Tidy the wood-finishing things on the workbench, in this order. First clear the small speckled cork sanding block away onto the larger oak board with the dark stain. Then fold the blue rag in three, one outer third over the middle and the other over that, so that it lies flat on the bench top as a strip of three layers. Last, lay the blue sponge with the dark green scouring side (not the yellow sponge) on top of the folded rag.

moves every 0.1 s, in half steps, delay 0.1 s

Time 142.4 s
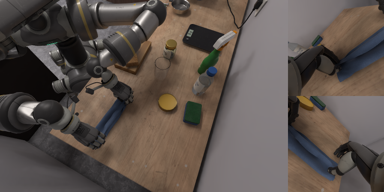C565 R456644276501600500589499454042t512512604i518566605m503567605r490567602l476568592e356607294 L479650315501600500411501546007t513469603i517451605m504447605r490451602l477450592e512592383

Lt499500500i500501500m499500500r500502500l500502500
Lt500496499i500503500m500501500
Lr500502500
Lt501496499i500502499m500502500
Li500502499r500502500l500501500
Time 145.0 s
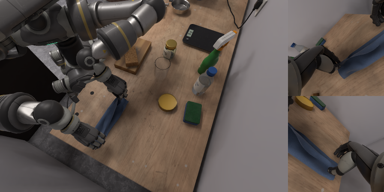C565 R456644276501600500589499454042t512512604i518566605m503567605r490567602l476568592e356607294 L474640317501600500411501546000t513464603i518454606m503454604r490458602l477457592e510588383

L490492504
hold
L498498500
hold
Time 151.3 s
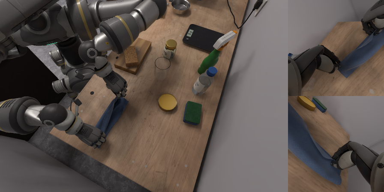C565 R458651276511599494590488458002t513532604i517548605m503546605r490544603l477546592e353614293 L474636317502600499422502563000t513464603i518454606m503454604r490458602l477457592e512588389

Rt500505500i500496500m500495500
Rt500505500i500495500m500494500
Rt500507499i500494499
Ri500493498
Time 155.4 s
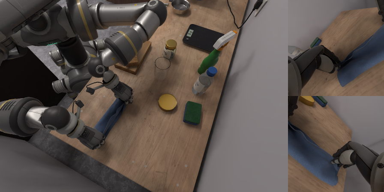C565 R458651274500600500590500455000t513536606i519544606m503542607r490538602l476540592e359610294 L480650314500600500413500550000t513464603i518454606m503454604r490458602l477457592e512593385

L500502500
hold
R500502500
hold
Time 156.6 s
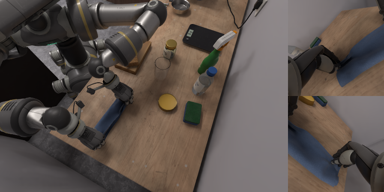C565 R458651274500600500590500455000t512535606i518544606m503542606r489541603l476543592e359611294 L480650314500600500413500550000t513465603i518453605m503453604r490456602l477454592e512594385

Rt501491498i499510500m501510499r501506500 Li500495500r500493500l500494500
Rt500495498i500508499m500505499r501503499l501505500
Rt500498500i500503499m500501499 Li500499500
Ri500499499
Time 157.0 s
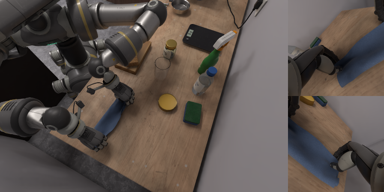C565 R458651274500600500590500455014t513526604i518553606m504552605r490551603l477553592e359611294 L480650314500600500413500550012t513473605i518448605m503449605r490449602l477447592e512594385

R506502498t500499501i500500499m500501501r500503500l500502500 L506500496t500502500i500498500m500498500r500497500l500498500
R514504494t500499500i500501500 L514502492
R522504489t500497500i500504500m500503500r500504500l500504500 L522504489t500502500i500498500m500498500l500497500
R524504487 L524506489t500503500i500497500m500497500r500498500l500497500
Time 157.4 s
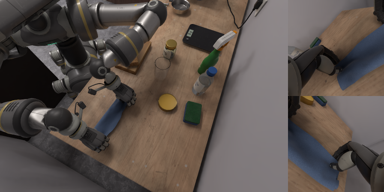C565 R460652273500600500590500455015t513525605i518553605m503553606r490554602l477555592e360611294 L482651313500600500414500550015t513475605i518447605m503447605r489446602l477445592e512594385

R524504487 L524506489i500498500r500498500
R524504489t500497500i500502500m500503500r500503500l500502500 L524506489t500503500i500497500m500497500r500497500l500497500
R526502489i500502500l500502500 L524504489l500498500
R526502487t500497500i500503500m500503500r500503500l500503500 L524504489t500503500i500497500m500497500r500497500l500497500
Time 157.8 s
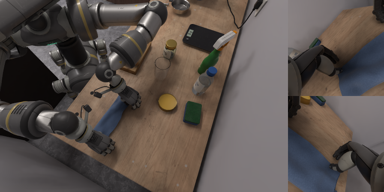C565 R466652271500600500590500456022t512522605i518556605m503556605r490557602l477559592e366612296 L487652310500600500413500550021t512478605i518444605m503444605r489443602l477441592e513595386

R524500487 L524500487m500498500
R524496487t500497500i500503500m500503500r500503500l500503500 L522496487t500504500i500497500m500496500r500497500l500497500
R522486489 L520486489t500502500m500498500
R518474491t500496500i500503500m500504500r500503500l500503500 L518474491t500504500i500496500m500496500r500496500l500496500
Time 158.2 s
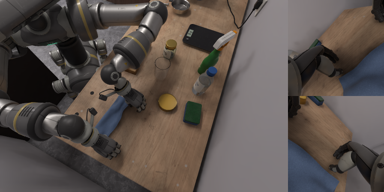C565 R471652268500600500590500455028t512519605i518560605m503560605r490560602l477562592e373612298 L492651308500600501413500550027t512481605i518441605m503440605r489440602l477438592e513595387

R512472494 L512474494
R506484498r500502500 L506486496
L502496498
R502500498
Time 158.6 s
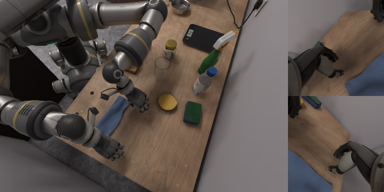C565 R473647267500600500590500455034t512516605i518562605m503563605r490563602l477564592e377610300 L495647307500600500413500550034t512484605i518437605m503437605r489437602l477435592e513594388

hold
hold
hold
R498478498 L504476500
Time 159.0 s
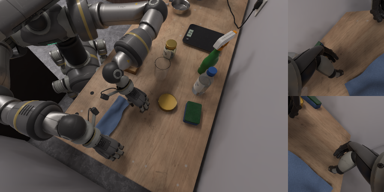C565 R473647267500600500590500455034t512516605i518562605m503563605r490563602l477564592e377610300 L494647307500600500413500550034t512484605i518437605m503437605r489437602l477435592e513594388

R494454496t500499500i500502500m500501500r500501500l500502500 L514454500
R486436486t500498500m500502500r500502500l500503500 L546452496500494500500t500504500i500496500m500496500r500496500l500496500
R477436477t500499500m500501500r500501500l500501500 L582468491500490500500t500501500i500499500m500499500r500499500l500499500e505506516
R479450475t500498500i500502500m500502500r500502500l500502499 L600482487500488500500t500504500i500497500m500497500r500497500l500497500e506514514
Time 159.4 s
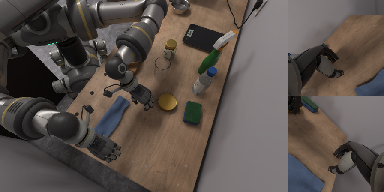C565 R471637265500600500589499455036t512515605i518564605m503564605r490564602l477566592e377606300 L501639306500600500412500548037t512486605i518435605m503435605r489435602l477433592e513592390

R483466481 L604488486500488498500t500501500i500499500m501500500r500500499l500499500
R490482490l500502500 L604492486500488498500t500504500i500496500m500496500r500496500l500496500
L606498486500488498500t501501500i500499500m500499500r500499500l500499500
L606504484500488498500t501504500i500496500m500496500r500496500l500497500
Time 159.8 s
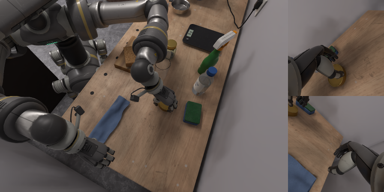C565 R468631261500600500590499455039t512514605i518565605m503566605r490566602l477568592e376602300 L524636303501600501408500540042t512488605i518433605m504433605r489433602l477430592e514594392

L604506486498488500500t500501500i500499500m500499500r500499500l500499500
L600508487498488502500t500504500i500496500m500496500r500496500l500496500
L594510487498490502500t500501500i500499500m500499500r500499500l500499500
L570510490498492500500t500505500i500496500m500496500r500496500l500496500
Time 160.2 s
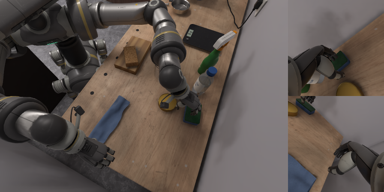C565 R468631261500600500590499455039t512514605i518565605m503566605r490566602l477568592e376602300 L546638300499600500405499531048t513491605i518430605m503430605r489430602l477427592e513595388

L542506495t500507500i500493500m500493500r500493500l500495499e499512480
L520502497500498498500t500510500i500490500m500490500r500490500l500493498
L508502498t500511499i500491500m500489499r500490500l500492497
Li500492500m500492500r500492500l500493497
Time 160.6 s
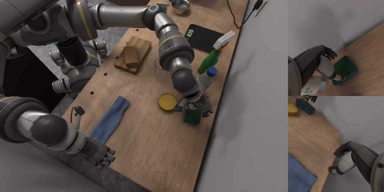C565 R468631261500600500590500455039t512514605i518565605m503566605r490566602l477568592e376602300 L555639299500600500404500528065t513499605i518421605m503422606r489421602l477421590e513597383

Lt500505500
L500500500
hold
L500502500t500499500i500501500r500501500l500501500
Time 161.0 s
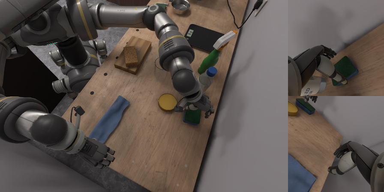C565 R468631261500600500590500455039t512514605i518565605m503566605r490566602l477568592e376602300 L555639299500600500404500528078t512506605i518415605m503416605r489415602l477415588e513597383

L502516502500498500500t500495501i499503501m500501500
L504532502t500499500i500501500
L504542502500498500500t500498501i500502500
L502540500t500502499i500499499l500501501
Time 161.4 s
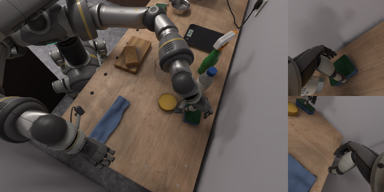C565 R468631261500600500590500455039t512514605i518565605m503566605r490566602l477568592e376602300 L556644299500600500404500527074t513503605i518417606m503416605r489416602l477416588e513598383

L500536500
L500530500i500499500
L500516500l499500500
L500506500
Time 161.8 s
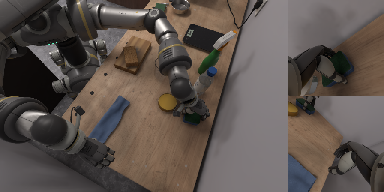C565 R468631261500600500590500455039t512514605i518565605m503566605r490566602l477568592e376602300 L556651299500600500404500527076t513505604i518416605m503416605r489416602l477417589e513600383

hold
Lt500497500i500501500m500501500r500501500l500502501
Lt500493500i500505500m500505500r500505500l500504502
Lt500491500i500508500m500508500r500508500l500507503
Lt500489500i500510500m500510500r500510500l500505502
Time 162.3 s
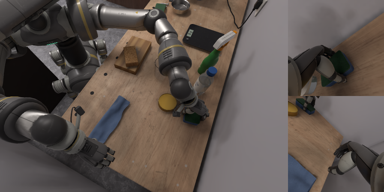C565 R468631261500600500590500455039t512514605i518565605m503566605r490566602l477568592e376602300 L556651299500600500404500527068t513500604i518420606m503419605r489419602l477421590e513601383

Lt500494500i500509500m500510500r500510500l500505501
Lt500494500i500504500m500505500r500505500l500505500
Li500504500m500505500r500504500
Lt500496501i500500499m500501500r500504500l500503500
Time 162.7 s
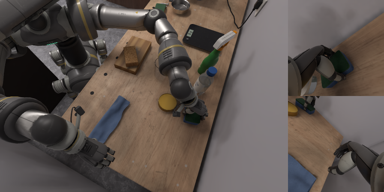C565 R468631261500600500590500455039t512514605i518565605m503566605r490566602l477568592e376602300 L556651299500600500404500527056t513496604i518427606m503428606r489428602l477428592e513601383

Lt500491500i500503500m500502499r500505500
Lt500486500i500505500m500503499l500502500
L500496500t500485499i500506500
L500480500t499487499i500506500m500504500r500503500l500502500
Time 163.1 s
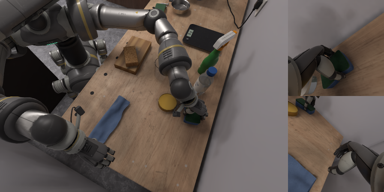C565 R468631261500600500590500455039t512514605i518565605m503566605r490566602l477568592e376602300 L556651299500600500404500527050t514492605i518429605m503429605r489431602l477430592e513601383

L498462500t499488499i500507500m500505500r500505500l500503500
L488448498t499490499l500504500
L480446499t499493500i500505500r500505500l500504500
R500500500 L478454497t499495500i500503500m500503500r500505499
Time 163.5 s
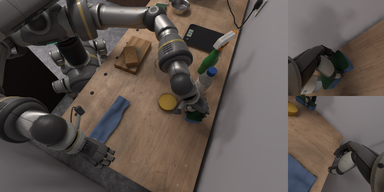C565 R468631261500600500590500455039t512514605i518565605m503566605r490566602l477568592e376602300 L554643299500600499404500527043t514488604i517432605m503432605r489433603l477433592e513598383

L480468497t499496500i500502500l500503500
L488482498t499496500
Lt499497500i500501500
Lm500501500
